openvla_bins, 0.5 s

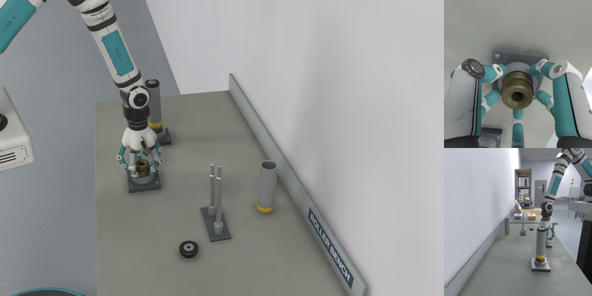R -251 59 1412, -2 84 55, -85 -30 44, 64, tips 0 -40 146, 38 -12 147, 24 32 146, -24 33 146, -38 -12 147. Base. Camera 883, 2 -84 -54

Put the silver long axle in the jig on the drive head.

135 93 99 127 137 134 87 128 134 128 122 129 128 125 124 128 132 124 128 133 130 128 128 128 128
